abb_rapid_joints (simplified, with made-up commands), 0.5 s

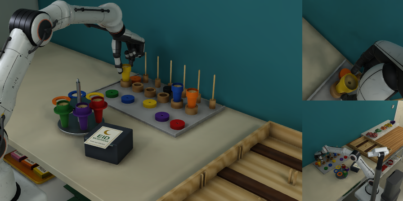R joints -16 38 66 -14 43 -7, 828 232 102, 3 1 -100, 98 22 3, 37, tips 21 26 176, 22 107 178, 9 62 105, -14 57 94, -30 56 84. Torso joints 426. Base. Camera -351 -1011 779, 66 61 -44, 68 -73 0
MoveAbsJ [-15.7,38.2,65.6,-14.1,43.5,-6.5], v10, fine, tool0;
g_MoveTo 37.4;
Set_thumb [21.0,25.7,176.3];
Set_index [21.6,107.0,177.9];
Set_middle [9.1,61.8,105.4];
Set_ring [-13.9,56.8,93.8];
Set_little [-29.9,55.6,84.3];
Set_torso [426.2];
Set_base [0.0,0.0,0.0];

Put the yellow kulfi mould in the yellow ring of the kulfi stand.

MoveAbsJ [-15.8,38.3,65.4,-14.2,43.6,-6.5], v10, fine, tool0;
g_MoveTo 21.8;
Set_thumb [21.5,33.8,176.3];
Set_index [21.6,99.7,177.9];
Set_middle [9.1,61.7,105.1];
Set_ring [-13.7,56.4,93.2];
Set_little [-29.9,55.2,83.9];
Set_base [-0.1,0.1,0.0];
